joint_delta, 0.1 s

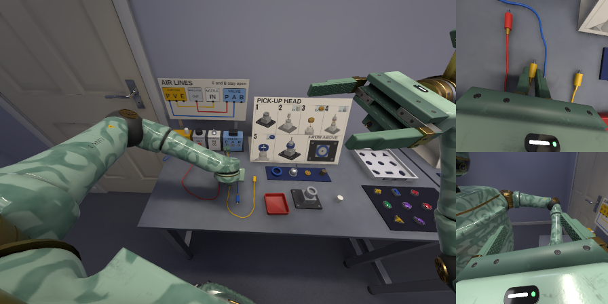R joints 61 21 -22 103 -84 100 -75, 396 -45 452, -43 90 -7, 89 44 11, 110. L joints 86 31 -115 103 -164 80 83, 519 157 20, 48 11 -87, 22 -98 0, 13. Torso joints 313. Base. Camera 151 29 571, 65 25 -71, 36 -93 0

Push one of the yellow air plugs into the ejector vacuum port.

R502500501501500500502500 L554542497553532510485488 T499 B500500500
